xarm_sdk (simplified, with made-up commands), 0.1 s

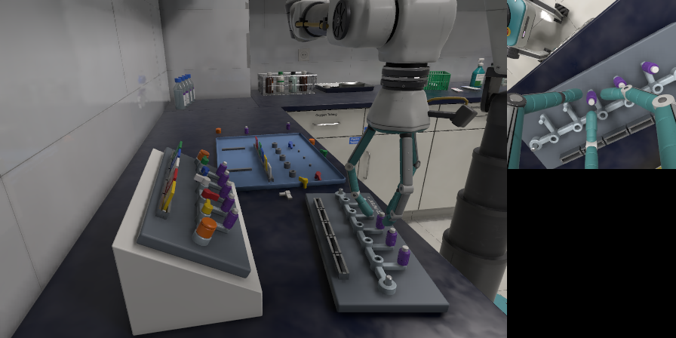R 515 -9 58, 1 0 -100, 100 -10 1, 28, tips 0 -20 199, 18 10 199, -18 10 199. Base. Camera 947 233 326, -53 -75 -38, -81 58 -2
arm.set_servo_cartesian([514.7, -8.6, 58.3, 179.6, -0.1, 84.3])
arm.set_gripper_position(136)
arm.move_thumb(0.0, -20.4, 199.2)
arm.move_index(17.5, 10.3, 199.1)
arm.move_middle(-17.7, 10.3, 199.2)
base.move(0.0, 0.0, 0.0)

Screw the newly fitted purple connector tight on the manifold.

arm.set_servo_cartesian([514.3, -7.9, 50.6, 179.8, 0.1, 99.8])
arm.set_gripper_position(135)
arm.move_thumb(0.0, -20.5, 199.1)
arm.move_index(17.7, 10.3, 199.1)
arm.move_middle(-17.2, 10.4, 199.3)
base.move(0.0, 0.1, 0.0)
